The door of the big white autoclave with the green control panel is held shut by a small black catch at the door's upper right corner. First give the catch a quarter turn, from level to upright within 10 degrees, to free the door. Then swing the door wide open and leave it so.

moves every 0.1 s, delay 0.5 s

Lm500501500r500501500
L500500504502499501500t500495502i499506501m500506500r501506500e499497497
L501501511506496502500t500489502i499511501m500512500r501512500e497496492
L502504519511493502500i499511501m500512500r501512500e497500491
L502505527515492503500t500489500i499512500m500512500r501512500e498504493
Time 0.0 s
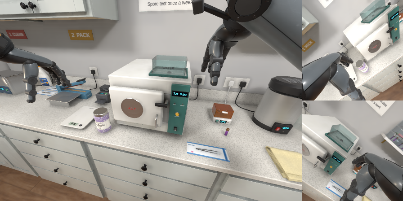C530 R547527337500600499525501597096t517487622i529606624m506607625r482607621e603535277 L421540339500600499477499403096t517513622i529394623m506393625r482393621e382562270

L501505530517490502500t500490500i499512500m500512500r501512500
L500506528518489501500t500490500i499511500m500512500r501512500
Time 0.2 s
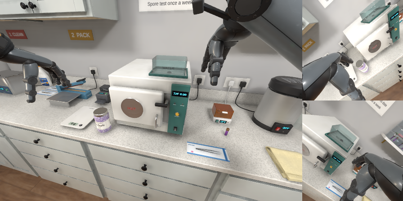C530 R547527338500600499524501597096t517487622i529606624m506607625r482607621e603535277 L421540340499600500477500403096t517512622i529396624m506395625r482395621e382562270

L501507524519489501500t500489500i499511500m500512500r501512500e501520497
L503507520518488500500t500490500i499506500m500507500r500505500e501518497
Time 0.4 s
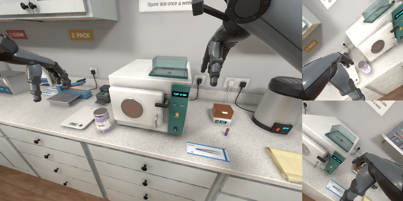C530 R547527338500600499525501597096t517487622i529606624m506607625r482607621e603535277 L421541342498600505481505402086t517505624i528403625m506402625r483402621e382561269

L505506517518488499500t500491500i500505500m500505500r500505500
L507507513519488500500t500499500m500502500r500504500
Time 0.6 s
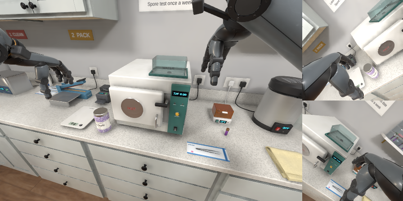C530 R547527338500600499525501597096t517487622i529606624m506607625r482607621e603535278 L421542351494598520489519402069t517497624i527412625m506411625r484411621e381563267

L509508509519489500500t500490499i499509499m500505499
L512509506519490500500t500497500i500502500m500502500
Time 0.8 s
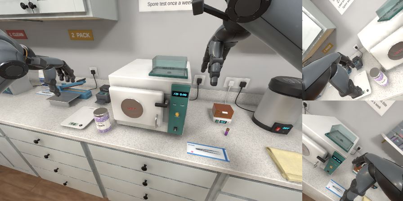C530 R547527338500600499525501597096t517487622i529606624m506607625r482607621e603535277 L421543357491594533497533406056t517491624i527419625m506419625r484419621e381566266

L515509503519491500500t500492499i500505500m500503500
L518510502520493500500t500502500i500497500m500499500
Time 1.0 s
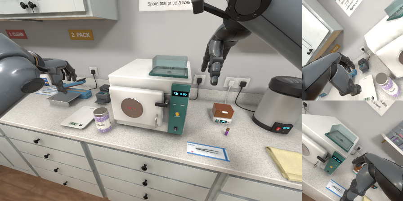C530 R547527338500600499525501597096t517487622i529606624m506607625r482607621e603534277 L422544361487589544506545411047t517485624i526422625m506422625r485421621e382569265

L523511501521496500500
L529513499521499501500m500499500
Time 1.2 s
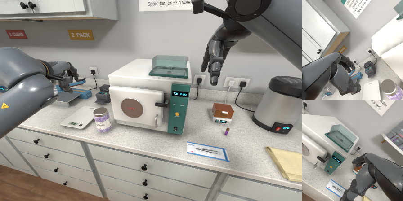C530 R547527338500600499525501597096t517487622i529606624m506607625r482607621e603534277 L423545363484584552512554417045t517485624i526423625m506423625r485424621e381570264

L536515497520502502500e502500509
L543516495519506502500e505501515
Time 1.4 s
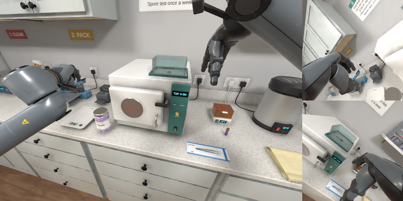C530 R547527338500600499525501597096t517487622i529606624m506607625r482607621e603534278 L426547365479575562517566427037t517480624i526427625m506425624r485425621e382572263

L547516494515509501500e509509519
L548516494511510500500e512517521
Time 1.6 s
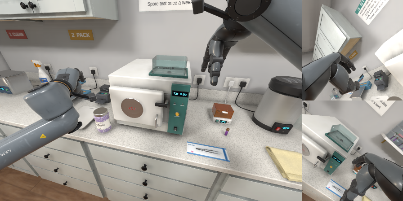C530 R547527338500600499525501597096t517487622i529606624m506607625r482607621e603534278 L430549366476565572520576439036t517479623i526427625m506425624r485425621e382573263

L548514494508511500500e516521521
L549514494507511501500e518524520
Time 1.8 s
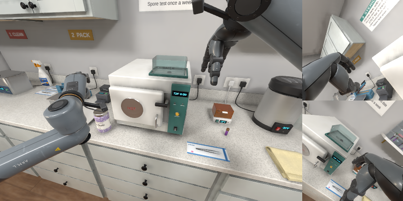C530 R547527338500600499525501597096t517487622i529606624m506607625r482607621e603535278 L439552365475549584518587455040t517481624i526425624m506425624r485425621e383574265

L548514494506511501500e520523519
L549514494505512501500e521522518
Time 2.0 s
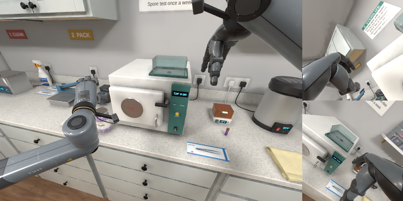C530 R547527338500600499525501597096t517487622i529606624m506607625r482607621e603535278 L450556364480538591515592465040t517481624i526425624m506425624r485425621e384576270

L549513494505512501500e521520517
L549513494506512501500e522518516
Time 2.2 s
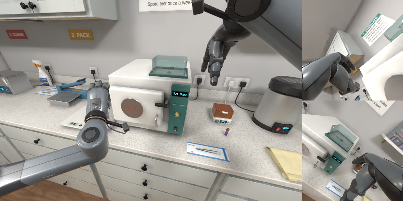C530 R547527338500600499525501597096t517487622i529606624m506607625r482607621e603535277 L461559363488531594512595470040t517481624i526425624m506425624r485425621e388581275

L549513494506512502500e522516515
L548513494505512503500e523513515
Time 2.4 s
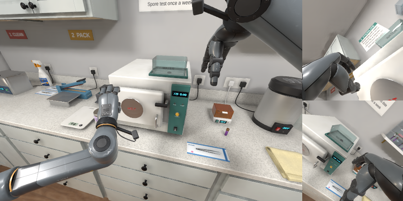C530 R547527338500600499525501597096t517487622i529606624m506607625r482607621e603535277 L472562361495527596509596474040t517481624i526425624m506425624r485425621e393586279

L543511495505511503500e520509514
L535509496505509502500e517507511
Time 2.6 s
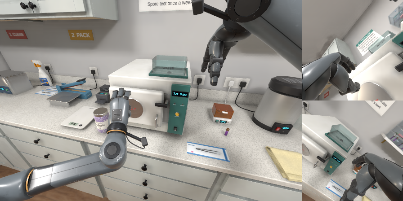C530 R547527338500600499525501597096t517487622i529606624m506607625r482607621e603535277 L483565360503523597506597477040t517481624i526425624m506425624r485425621e398591283

L522506498503505502500e512504507
L509502500
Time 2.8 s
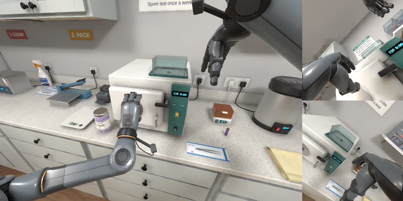C530 R547527338500600499525501597096t517487622i529606624m506607625r482607621e603535277 L492567358510519598504598481040t517481624i526425624m506425624r485425621e400593285

L501500500
hold
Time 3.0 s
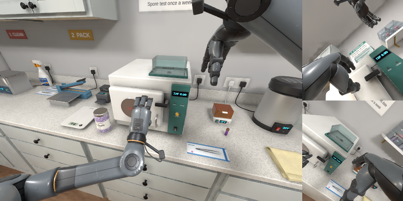C530 R547527338500600499525501597096t517487622i529606624m506607625r482607621e603535277 L505570357520514597499599485040t517481624i526425624m506425624r485425621e407597289

hold
hold
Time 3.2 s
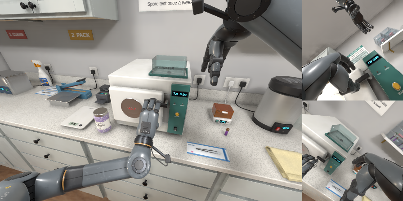C530 R547527338500600499525501597096t517487622i529606624m506607625r482607621e603535277 L510572356523512596497599488040t517481624i526425624m506425624r485425621e410598291

L500502509503500499500t500496500i500503500m500503500r500504500
L500503518506500498500t500491500i499508500m500509500r501509500
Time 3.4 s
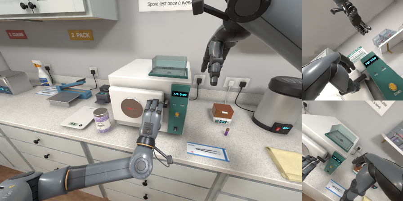C530 R547527338500600499525501597096t517487622i529606624m506607625r482607621e603535277 L511572356524512596497599488040t517481624i526425624m506425624r485425621e411598291

L501503520507500498500t500488500i499511500m500512500r501512500
L502503517507501498500t500489500i499511500m500512500r501512500
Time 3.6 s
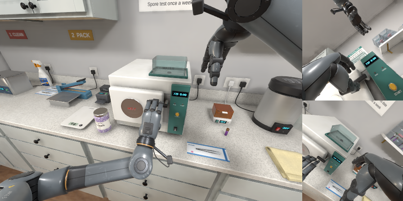C530 R547527338500600499525501597096t517487622i529606624m506607625r482607621e603535278 L511572356524512596497599488040t517481624i526425624m506425624r485425621e411598291

L502502512505500499500t500499500i500501500m500501500r500504500
L502500507502500500500t501490497i500506498m500503499r500504500
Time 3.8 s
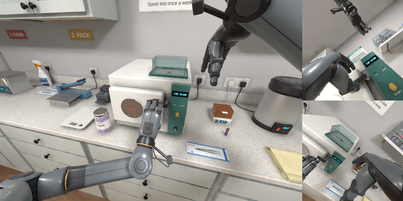C530 R547527338500600499525501597096t517487622i529606624m506607625r482607621e603535277 L511572356524512596497599489040t517481624i526425624m506425624r485425621e411598291

L501499503501500502500t500501500i500504500m500501500
L500499500501500504500t500502500i500503500m500500501
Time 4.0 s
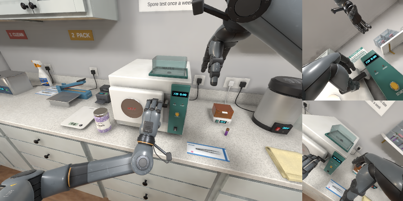C530 R547527338500600499525501597096t517487622i529606624m506607625r482607621e603535277 L511573362524505597499600495025t517474624i525432625m506433625r486433621e412598293

L500497499502500510500t500497499i500499500m500501500
L500496500504500516500t501483495i500504498m500503498
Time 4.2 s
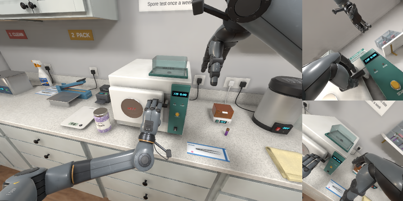C530 R547527338500600499525501597096t517487622i529606624m506607625r482607621e603535277 L511573364524501597500600499016t517469624i525437625m506438625r486438621e413598294

L501495500506500522500t503474491i499511496m500507497e482475504
L502493499507500527500t503473489i499513495m500506497e480469504
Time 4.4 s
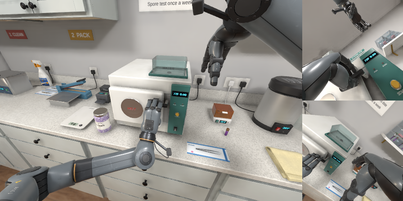C530 R547527338500600499525501597096t517487622i529606624m506607625r482607621e603535277 L512573366524500597499600500014t517468623i525439624m506438624r486440621e414597295

L502493498508500529500t503474490i499515495m500507498r500502500e480467502
L503493498508501530500m500508497
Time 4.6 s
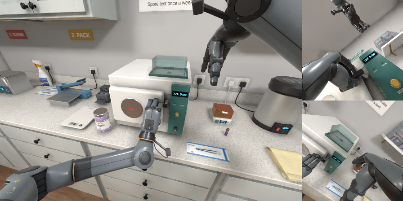C530 R547527338500600499525501597096t517487622i529606624m506607625r482607621e603535277 L512573365524500597495600501016t517471623i525439624m506438625r486441621e413597295

L505494498508501531500
L505495497508500531500t504477491i499514495m500507497
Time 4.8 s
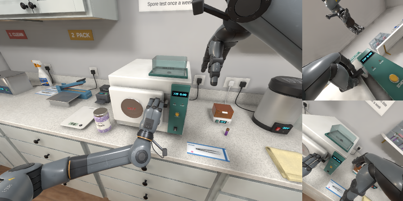C530 R547527338500600499525501597096t517487622i529606624m506607625r482607621e603535277 L512572365524500597476597506011t517467623i525439624m506439624r486441621e409591295

L506496497508500531500t504479492i499513495
L506497497508500531500t503480492i499513495m500506497
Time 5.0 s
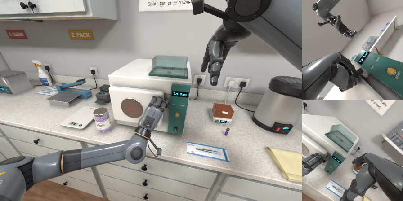C530 R547527338500600499525501597096t517487622i529606624m506607625r482607621e603535277 L512571365524500597455589511010t517466622i525439624m506439624r486441621e405584296

L507498497507500532500t503481493i499512496m500505498e494467502
L507499497507500531500t502482494i499512496e498465504
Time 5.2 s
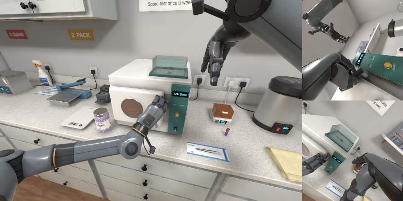C530 R547527338500600499525501597096t517487622i529606624m506607625r482607621e603535277 L513569365524500597436575516010t516466623i525439624m506439624r487443621e401577296

L507501497507500528500t502483494e501467505
L507502497506500525500
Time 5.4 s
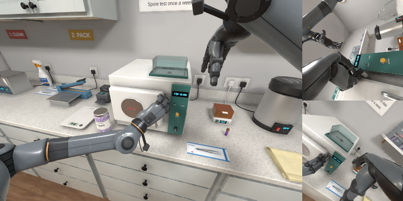C530 R547527338500600499525501597096t517487622i529606624m506607625r482607621e604535277 L514568365524499597420557520010t517466623i525439624m506440624r487443621e399571296

L505503497504500521500i499511496
L503504497503500516500t503483494
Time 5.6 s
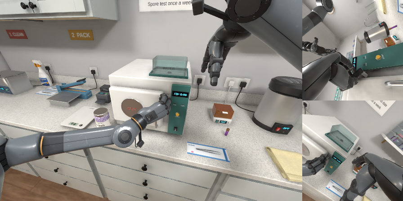C530 R547527338500600499525501597096t517487622i529606624m506607625r482607621e604535277 L515567365524499597409535522011t517466623i525438624m506440624r487443621e398564297

L502504498501500509500
hold
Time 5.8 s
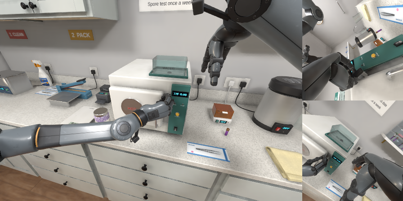C530 R547527338500600499525501597096t517487622i529606624m506607625r482607621e603535277 L516566365524499597405518524011t517466623i525438624m506440624r487443621e398560297

hold
hold
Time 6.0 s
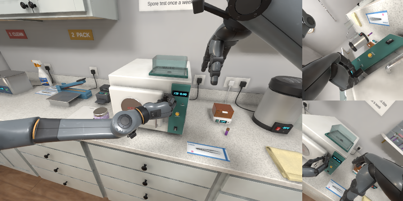C530 R547526338500600499525501597096t517487622i529606624m506607625r482607621e603534277 L518566364524499597403496524011t517467623i525439624m506440624r487443621e399550299

L499504496t502487496i499508497m500503499
L499504493t501496499i500503499m500501500
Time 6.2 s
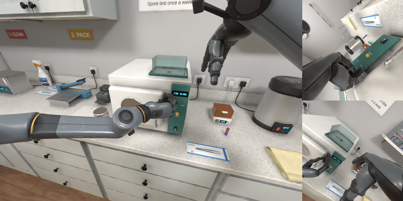C530 R547526338500600499525501597096t517487622i529606624m506607625r482607621e603534278 L518566364524499597403489524011t517467623i525439624m506440624r487443621e400548299

L497504490t500501500i500499500m500499500r500499500
L494504486t500501500r500498500
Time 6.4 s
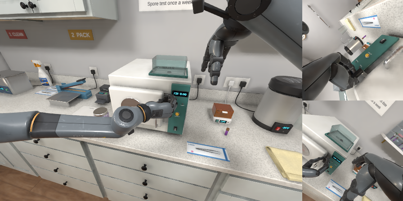C530 R547526338500600499525501597096t517487622i529606624m506607625r482607621e603534278 L518566364524499597404488524011t517467623i525439624m506440624r487443621e400547299

L489507485498499499500t500502500i500498500m500498500r500497500
L483514487496499498500t500506500i501494500m500494500r499492500
L480525493495498497500t500508500i501493500m500492500r499489500
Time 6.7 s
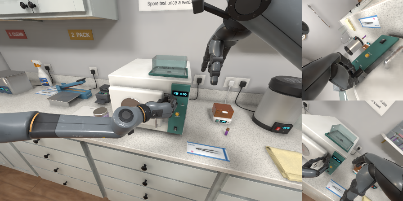C530 R547527338500600499525501597096t517487622i529606624m506607625r482607621e603534277 L518566363524499597404488524012t516468623i525439624m506440624r487443621e399547298

L481535500495498497500m500493500
L486539508495498498500e496514497
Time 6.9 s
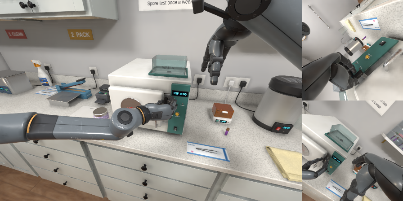C530 R547527338500600499525501597096t517487622i529606624m506607625r482607621e603534277 L517567361524500597404488524012t517468623i525438624m506439624r486442621e399547298

L491541512495498498500e501518503
L497539514495499498500e505521507
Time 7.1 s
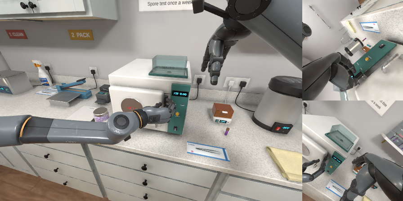C530 R547526338500600499525501597096t517487622i529606624m506607625r482607621e603534278 L513570358524502597403490524017t517470623i525436624m506437624r486439621e395547294

L501535515495499498500
L502524513496499498500
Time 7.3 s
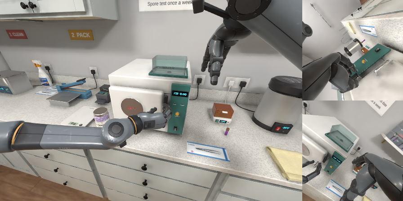C530 R547526338500600499525501597096t517487622i529606624m506607625r482607621e603534278 L510575357522505597403493523025t517474623i525432624m506433624r486433621e394548292

L502514509497499499500
L502506505
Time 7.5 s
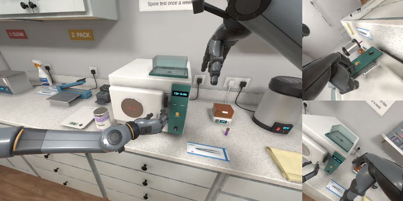C530 R547526338500600499525501597096t517487622i529606624m506607625r482607621e603535278 L507584359521508597403495522029t516476623i526431624m506430624r485430621e393551291

hold
hold
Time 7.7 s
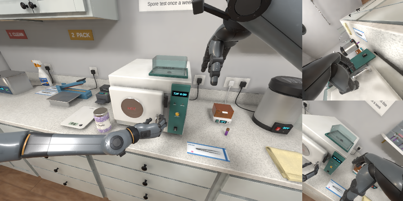C530 R547527338500600499525501597096t517487622i529606624m506607625r482607621e603535277 L507595363520512597402498521029t516476623i526430624m506430624r485430621e395559294

hold
L499500502500503499500t500496500i500504500m500504500r501506500
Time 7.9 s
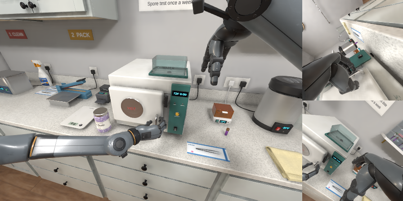C530 R547527338500600499525501597096t517487622i529606624m506607625r482607621e603534277 L507598365520514597402500520029t516476623i526430624m506430624r485430621e396561294

L498501505500504499500
L498502504500503500500t500496500m500504500r501506500
